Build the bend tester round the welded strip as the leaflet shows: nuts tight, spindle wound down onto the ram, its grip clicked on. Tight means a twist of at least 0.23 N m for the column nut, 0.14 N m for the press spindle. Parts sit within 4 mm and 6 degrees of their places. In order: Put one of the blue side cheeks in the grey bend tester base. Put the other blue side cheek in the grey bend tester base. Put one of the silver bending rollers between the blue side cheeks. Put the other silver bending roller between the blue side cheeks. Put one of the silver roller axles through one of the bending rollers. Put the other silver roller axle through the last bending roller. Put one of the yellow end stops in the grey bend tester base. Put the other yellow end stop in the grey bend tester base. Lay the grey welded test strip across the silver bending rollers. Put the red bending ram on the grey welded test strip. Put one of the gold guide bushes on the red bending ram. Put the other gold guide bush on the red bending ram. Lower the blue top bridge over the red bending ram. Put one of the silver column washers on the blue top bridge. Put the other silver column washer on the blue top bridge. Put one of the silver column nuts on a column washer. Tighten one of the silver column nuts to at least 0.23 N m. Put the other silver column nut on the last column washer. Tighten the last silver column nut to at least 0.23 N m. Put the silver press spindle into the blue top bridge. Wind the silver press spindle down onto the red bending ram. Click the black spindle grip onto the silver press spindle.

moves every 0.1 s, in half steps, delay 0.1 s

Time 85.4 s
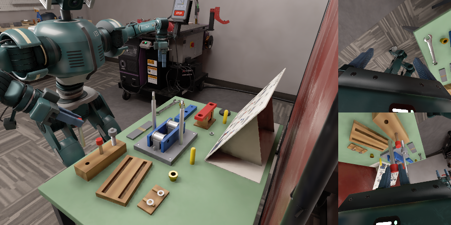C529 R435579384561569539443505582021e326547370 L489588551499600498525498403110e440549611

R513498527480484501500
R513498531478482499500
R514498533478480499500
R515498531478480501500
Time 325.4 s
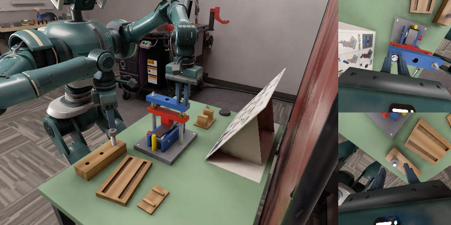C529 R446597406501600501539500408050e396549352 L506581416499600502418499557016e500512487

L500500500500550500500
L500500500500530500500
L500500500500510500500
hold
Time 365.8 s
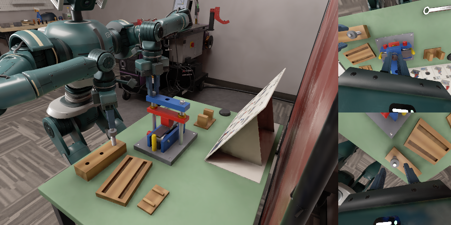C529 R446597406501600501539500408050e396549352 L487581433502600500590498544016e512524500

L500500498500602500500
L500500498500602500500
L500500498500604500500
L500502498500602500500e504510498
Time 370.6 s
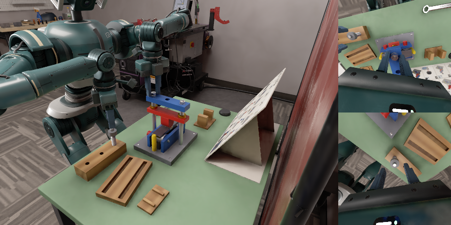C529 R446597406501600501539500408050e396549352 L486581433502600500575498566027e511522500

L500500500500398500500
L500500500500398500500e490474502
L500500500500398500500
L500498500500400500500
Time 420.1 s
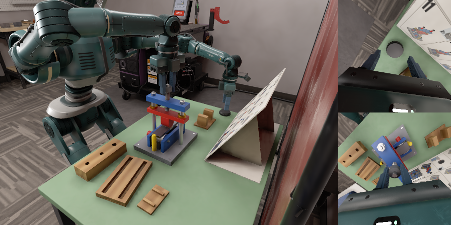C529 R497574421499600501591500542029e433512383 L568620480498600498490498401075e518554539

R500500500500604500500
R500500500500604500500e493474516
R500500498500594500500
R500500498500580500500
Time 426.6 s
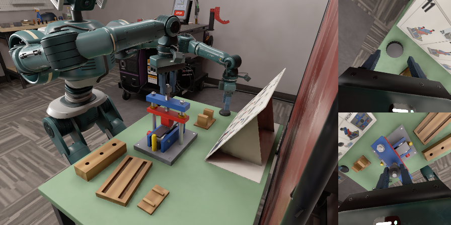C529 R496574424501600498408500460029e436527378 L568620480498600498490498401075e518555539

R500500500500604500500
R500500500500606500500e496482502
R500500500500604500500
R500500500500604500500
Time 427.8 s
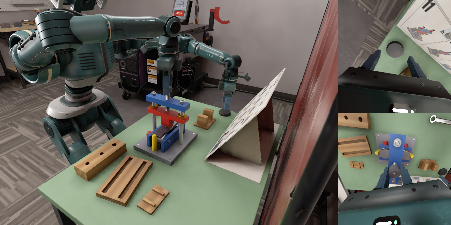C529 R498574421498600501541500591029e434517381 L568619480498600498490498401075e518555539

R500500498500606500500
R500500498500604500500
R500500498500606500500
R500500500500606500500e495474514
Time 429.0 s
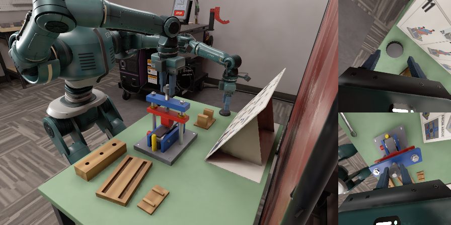C529 R495575421501600501575500433029e432507386 L568620480498600498490498401075e518555539

hold
R500500498500500500515
R500500498500500500508
hold
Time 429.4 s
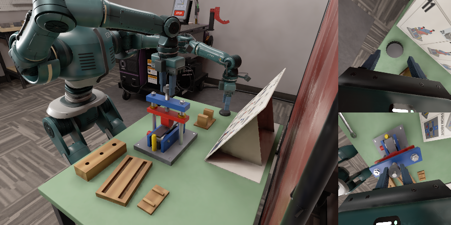C529 R495575421501600501574500433035e432507386 L568620480498600498490498401075e518555539

hold
R500500502500488500500
R500500502500466500500
R500500500500440500500
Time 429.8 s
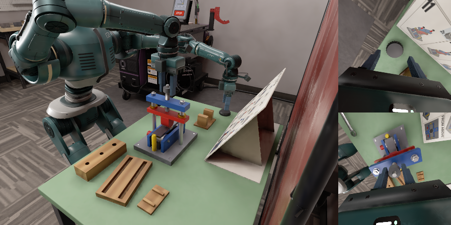C529 R495575421501600501579500439037e432507386 L568620480498600498490498401075e518555539

R500500500500416500500
R500500498500402500500
R500500498500396500500
R500500500500396500500
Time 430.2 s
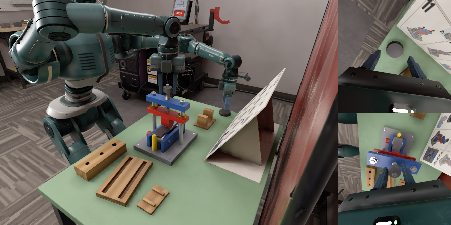C529 R496575420500600502599500510037e433512383 L568620480498600498490498401075e518555539

R500500502498396500500
R500500500500394500500e504514496
R500500500500396500500
R500500500500396500500
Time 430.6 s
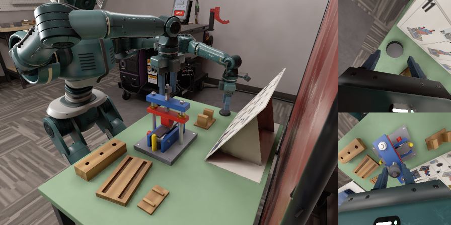C529 R498574421499600501561500579037e434516382 L568620480498600498490498401075e518555539

R500500500500396500500
R502502500500396500500
R500502500500396500500
R500500500500396500500
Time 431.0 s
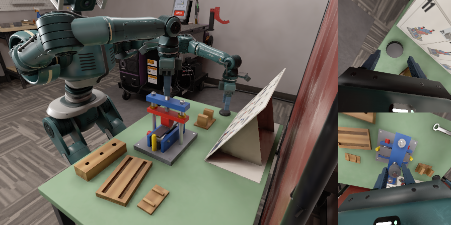C529 R499575422498600500486500599037e435521380 L568620480498600498490498401075e518555539

R500500500500396500500
R500500502500396500500
R500500500500396500500e502508496
R500500500500396500500
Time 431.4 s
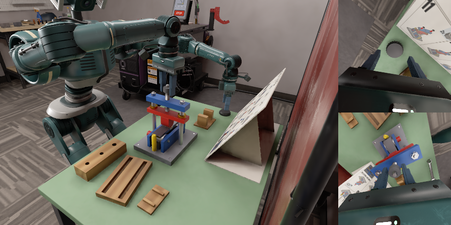C529 R498575423499600499419500559037e436524379 L568619480498600498490498401075e518555539

R500500500500396500500
R500502500500396500500
R500500500500396500500
R500500500500396500500
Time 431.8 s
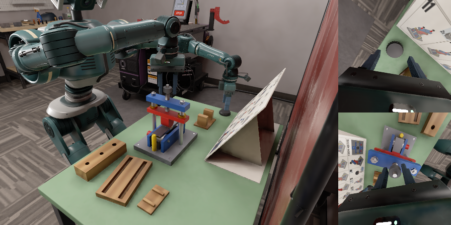C529 R497575424501600499401500483037e436527378 L568620480498600498490498401075e518555539

R500500500500394500500
R500500500500394502500
R500500500500396500500
R500500500500396500500
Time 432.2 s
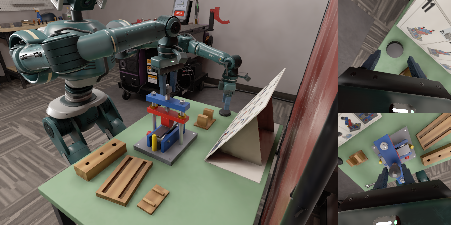C529 R495575424501600499445500417037e437530378 L568620480498600498490498401075e518555539

R500500500500396500500e502504502
R500500502500406500500
R500500500500424500500
R500500500500444500500
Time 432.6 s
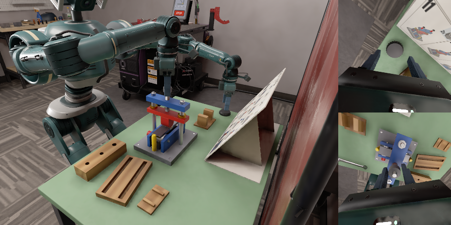C529 R495575422501600501512500401037e437532378 L568620480498600498490498401075e518555539

R500500500500466500500
R500500500500486500500
R500500500500496500500
hold
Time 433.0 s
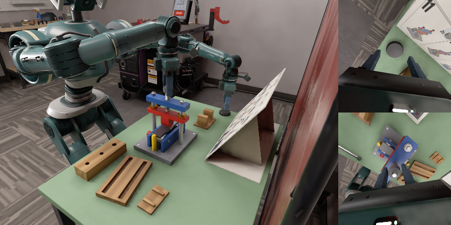C529 R495575422501600501528500404037e437532378 L568620480498600498490498401075e518555539

hold
R500500500500500500495
hold
hold
R500500500500500500495
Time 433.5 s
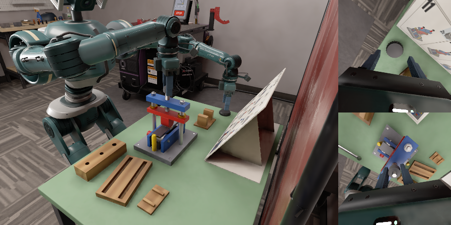C529 R495575422501600501528500404032e437532378 L568620480498600498490498401075e518555539

hold
R500500498498500500495
hold
hold
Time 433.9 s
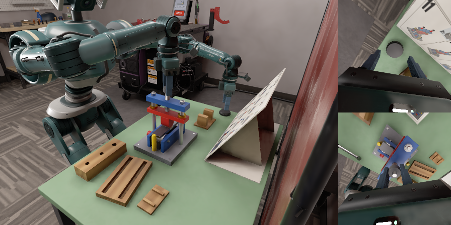C529 R495575422501600500528500404030e437532378 L568620480498600498490498401075e518555539

R500500500500516500500
R500500498500540500500
R500500500500566500500
R500500500500590500500
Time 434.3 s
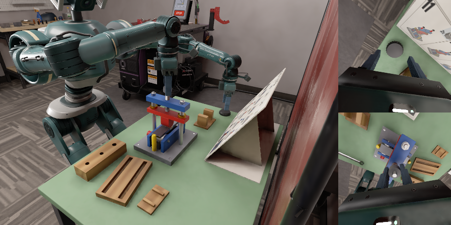C529 R495575423501600500499500400029e437532378 L568620480498600498490498401075e518555539

R500500500500602500500
R500500500500604500500
R500500500500604500500e496484500
R500500500500604500500
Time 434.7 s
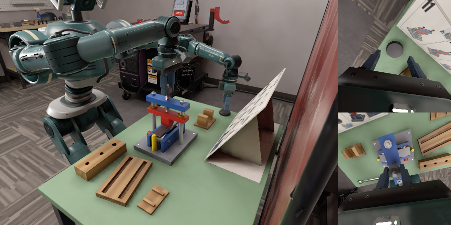C529 R496575424501600499428500430029e437529378 L568619480498600498490498401075e518555539

R500500500500606500500
R500500500500604500500
R500500500500604500500
R500500500500606500500
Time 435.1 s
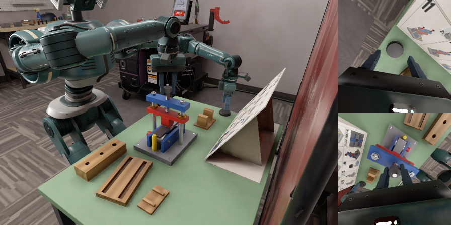C529 R497575424500600499400500504029e436527378 L568620480498600498490498401075e518555539

R500500500500604500500e496482504
R502500500500604500500
R502500500500594500500
R502500500500572500500
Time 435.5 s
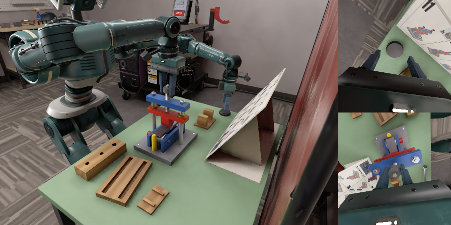C529 R498575423499600499430500571030e435523379 L568620480498600498490498401075e518555539

R500500500500548500500
R500500498500522500500
hold
hold
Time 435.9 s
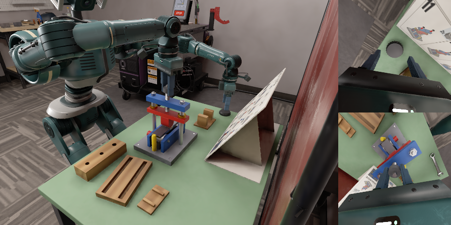C529 R498575423499600500446500584030e435523379 L568620480498600498490498401075e518555539

R500500500500502500516
hold
hold
R500500500
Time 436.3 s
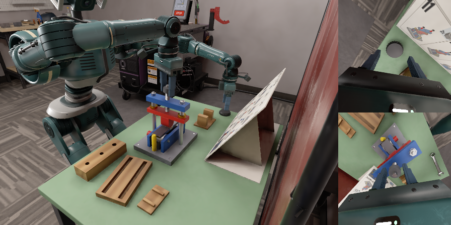C529 R498575423499600500447500585046e435523379 L568620480498600498490498401075e518555539

R500494500
R500484500
R500468500500500500503
R500454500
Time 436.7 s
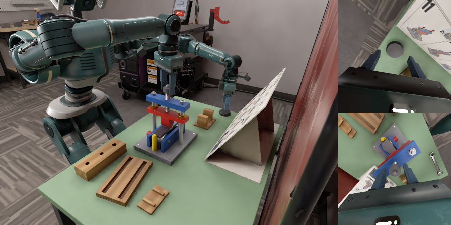C529 R498571423499600500447500585048e435521380 L568620480498600498490498401075e518555539

R492452494500496500500
R481456483500492500500
R467464469500488500500 L500500500500498500500
R454476460500484500500 L500502500
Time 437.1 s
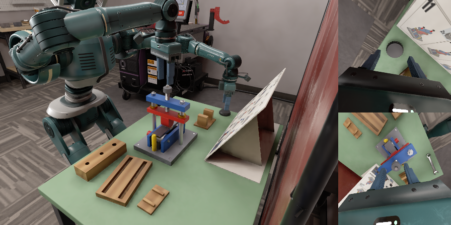C529 R494561419499600500443500582049e431517377 L568620480498600498491498400075e518555539

R446486452500482500504 L500506500500498500500
R444490450500482500500e444498456 L502508500500496500500
R444490452500480500500 L502510500500494500503
R444492452500480502500 L500512500500494500500
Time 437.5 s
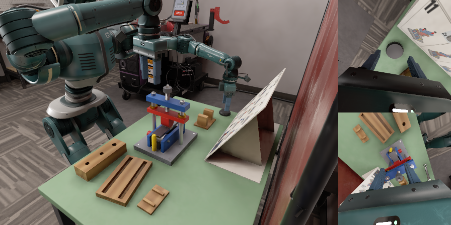C529 R482559409500600499431500573053e418517367 L569621480498600498494498400076e518555538

R442494453500480502500 L500512500502494500497
R442496453500480500500 L502512500502494500500
R442498453498478500503 L502512498500494500497
R442498455498478502500 L502512498498494500500
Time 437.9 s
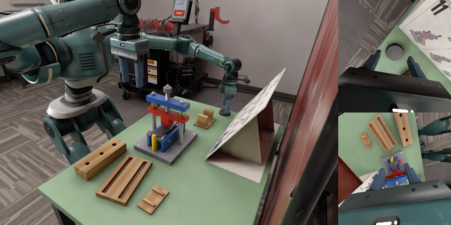C529 R469558399500600499420501560054e405521359 L569624480498600499498499400072e518557537

R440498457500478502496 L502512500500494498500
R440500457500478500500e433514479 L500514500500496498500
R440500455500478500500 L498514500500498500500
R442500455500478502500 L500514500
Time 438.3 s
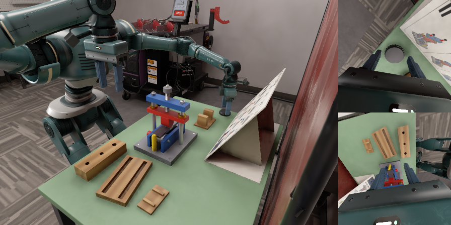C529 R455557389500600499411501546050e390524354 L570627480499600499502499400072e518558537

R448500458500480502500 L500514500500500500503
R456500466500484500500 L500512500
R465500474500488500500 L500510500500500500497
R475500481500492502500 L500506500
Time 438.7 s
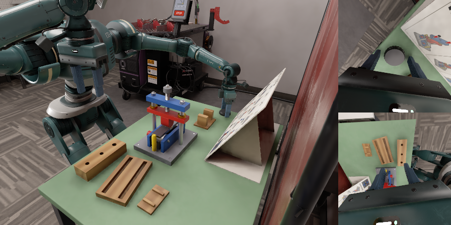C529 R445557381500600499406501534050e378529353 L570630480499600499502499400070e517559536

R483500489500494502500 L500504500
R490500494 L500504500
R494500496500498500500
hold
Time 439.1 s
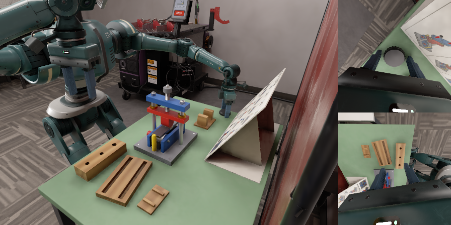C529 R442557379500600499405500531050e376530352 L569630480499600499502499400070e517559536

hold
hold
L502500500500500500460
L502500500500500500460
L500500500500500500460
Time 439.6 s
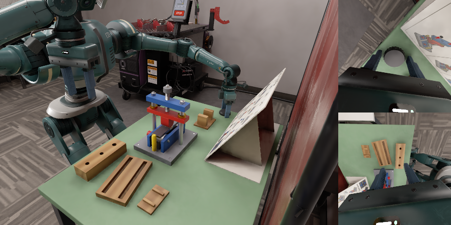C529 R442557379500600499405500531050e376530352 L570630480499600499502499400059e517559536

L500500500500500500460
L500500500500500500490
L500500500500500500490
L500500500500500500490
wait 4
L500490500
L500478500
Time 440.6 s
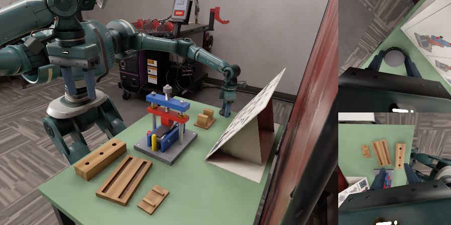C529 R442557379500600499405500531050e376530352 L570630480499600499502499400057e517559536

L498462500
L498450498
L494442494500498500500
L488440491500496500500
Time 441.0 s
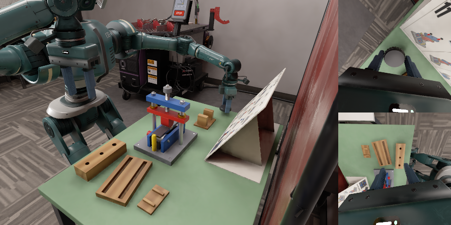C529 R442557379500600499405500531050e376530352 L569621480499600499502499400057e518555538

L477442485500492502500
L471444477500488502500
L467446471500486500500
L463448472500486500500
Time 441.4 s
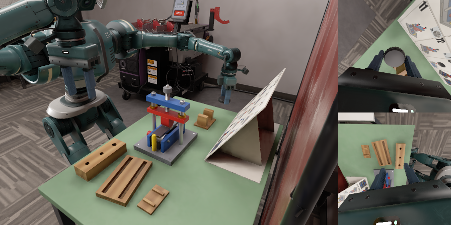C529 R442557379500600499405500531050e376530352 L564608476499600499509499400057e518550539

L463448472500486500500
Re500500500 L465448474500486500500e502474494
L465448472500488502500
L463448472500488502500
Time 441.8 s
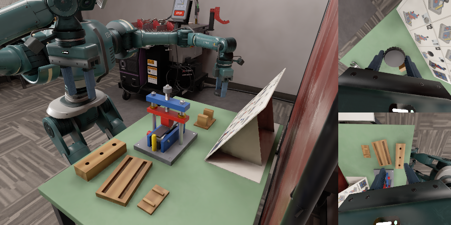C529 R442557379500600499405500531050e376530352 L557596470500600498520499402057e518545538

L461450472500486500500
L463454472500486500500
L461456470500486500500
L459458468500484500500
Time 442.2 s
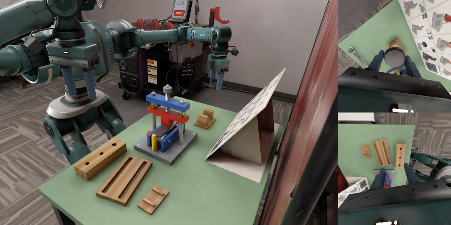C529 R442557379500600499405500531050e376530352 L548586463499600498530499405057e518541535

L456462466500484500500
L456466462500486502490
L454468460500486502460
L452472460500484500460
